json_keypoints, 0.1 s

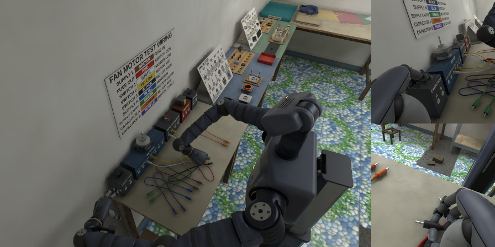R 403 -244 12, -3 -42 -91, -100 7 0, 0, tips 17 35 105, 19 55 108, 7 45 62, -10 44 55, -22 42 50. L 637 244 153, -16 -58 -80, -44 76 -47, 96, tips 15 12 123, 21 -106 124, 4 -106 125, -13 -107 122, -28 -104 102. Camera 187 613 1166, 25 -66 -70, -93 -37 1
{"right": {"points": [406.5, -192.8, 120.5, 412.8, -244.2, 11.8, 392.8, -242.8, 11.9], "thumb": [17.2, 35.4, 105.3], "index": [19.4, 55.4, 108.4], "middle": [6.6, 45.4, 61.8], "ring": [-9.9, 43.6, 55.5], "little": [-22.4, 42.2, 50.4]}, "left": {"points": [656.4, 313.5, 248.4, 611.7, 288.3, 125.4, 663.2, 199.6, 179.6], "thumb": [15.0, 12.0, 123.1], "index": [21.1, -105.7, 124.2], "middle": [4.0, -106.2, 125.3], "ring": [-12.5, -106.9, 121.5], "little": [-28.1, -104.4, 102.2]}}

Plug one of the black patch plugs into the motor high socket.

{"right": {"points": [408.5, -191.9, 127.8, 419.8, -242.3, 19.0, 399.8, -241.9, 18.6], "thumb": [19.2, 45.6, 100.4], "index": [21.0, 45.2, 102.0], "middle": [6.6, 45.5, 62.1], "ring": [-10.0, 43.2, 55.7], "little": [-22.3, 42.1, 49.9]}, "left": {"points": [656.3, 313.6, 248.5, 611.6, 288.4, 125.4, 663.1, 199.7, 179.6]}}
